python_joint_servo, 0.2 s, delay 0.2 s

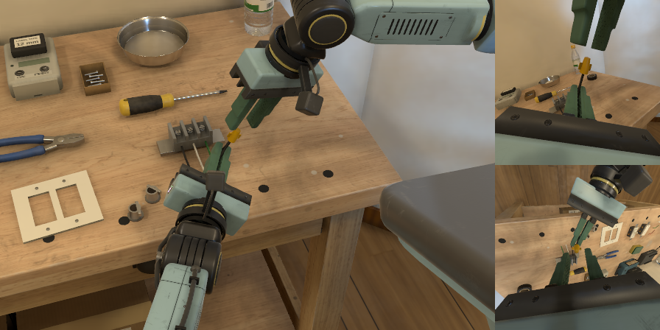R joints -34 117 49 106 106 -70 -111, 474 -343 207, 42 13 -90, 47 81 34, 28. L joints 85 -15 -105 55 88 14 160, 509 -336 129, 31 -95 1, -85 -28 -44, 3. Torso joints 211. Camera 166 287 813, 30 -64 -71, -89 -45 2
right.servo_j([-0.594, 2.039, 0.861, 1.843, 1.855, -1.227, -1.933])
right.gripper.move(0.028)
left.servo_j([1.490, -0.269, -1.833, 0.963, 1.538, 0.250, 2.788])
left.gripper.move(0.003)
torso.move(0.211)

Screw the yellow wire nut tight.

right.servo_j([-0.620, 2.041, 0.850, 1.838, 1.853, -1.201, -1.937])
right.gripper.move(0.030)
left.servo_j([1.490, -0.268, -1.832, 0.964, 1.538, 0.250, 2.786])
left.gripper.move(0.000)
